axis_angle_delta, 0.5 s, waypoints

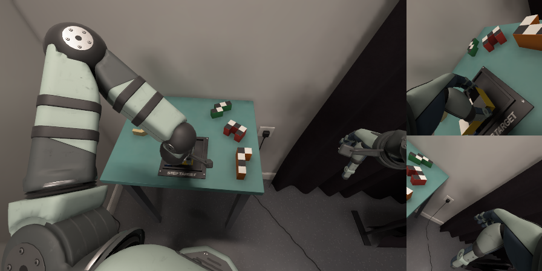R 466 -191 1080, 0 0 -100, 100 0 0, 81, tips 13 -10 103, 18 89 104, 3 90 105, -11 90 102. L 407 207 916, 0 1 -100, -95 -30 0, 47, tips 15 -10 105, 18 -69 106, 3 -69 107, -8 -34 56. Base. Head 24 53. Camera 122 30 1463, 55 25 -80, 40 -91 0

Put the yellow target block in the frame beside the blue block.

right position: 0.0 0.0 0.0; rotation: 0.81 0.57 -0.11 0.1
left position: 0.1 -0.1 -0.4; rotation: 0.99 -0.10 0.04 0.8; gripper: 3.2; thumb: 0.0 -1.3 -0.1; index: 0.0 0.7 0.0; middle: 0.0 0.5 -0.1; ring: 0.0 0.0 0.0
base: 0.0 0.0 0.0
